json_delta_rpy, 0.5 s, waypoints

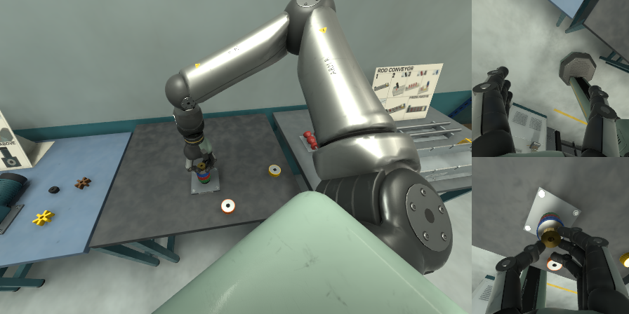R 477 -151 117, 0 0 -100, 7 -100 0, 19, tips 0 -17 143, 23 20 146, 0 20 146, -23 6 141. L 343 444 354, 0 0 -100, 0 -100 0, 126, tips 0 76 145, 23 -74 147, 0 -74 147, -23 -74 147. Base. Head -36 50. Camera 115 -44 602, 52 -38 -77, -59 -81 0

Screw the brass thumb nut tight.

{"right": {"position": {"x": 6.5, "y": 5.9, "z": 0.3}, "rotation": {"roll": -0.3, "pitch": -0.4, "yaw": -63.7}, "grip": 0.03, "thumb": {"thumb_x": 0.0, "thumb_y": 21.7, "thumb_z": -9.8}, "index": {"index_x": 0.0, "index_y": -15.6, "index_z": -4.9}, "middle": {"middle_x": 0.0, "middle_y": -15.2, "middle_z": -4.8}, "ring": {"ring_x": 0.0, "ring_y": -0.4, "ring_z": 0.5}}, "left": {"position": {"x": 0.8, "y": 0.1, "z": -0.2}, "rotation": {"roll": 0.1, "pitch": 0.0, "yaw": 0.0}}, "base": {"forward": 0.1, "left": 0.0, "turn_left": 0.0}}
